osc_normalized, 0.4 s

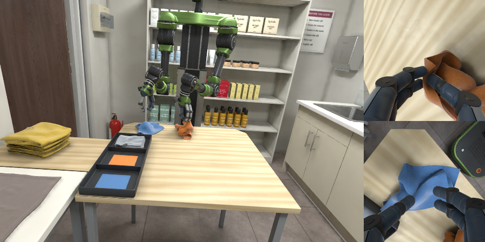R 484 -300 130, 0 0 -100, -78 63 0, 27, tips 0 -23 145, 12 21 146, -12 22 147. L 576 -49 109, 55 18 -82, -63 -55 -54, 0, tips 0 12 146, 12 -5 146, -12 -7 148. Base. Camera 1779 -117 534, -94 3 -34, 1 100 8

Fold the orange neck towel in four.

[-0.031, 0.069, -0.012, 0.000, 0.001, -0.018, 0.56, 0.000, 0.000, 0.000, 0.000, 0.000, 0.000, 0.000, 0.000, 0.000, 0.025, 0.115, 0.075, -0.258, 0.063, 0.311, 1.00, 0.000, 0.000, 0.000, 0.000, 0.000, 0.000, 0.000, 0.000, 0.000, 0.000, 0.000, 0.000]
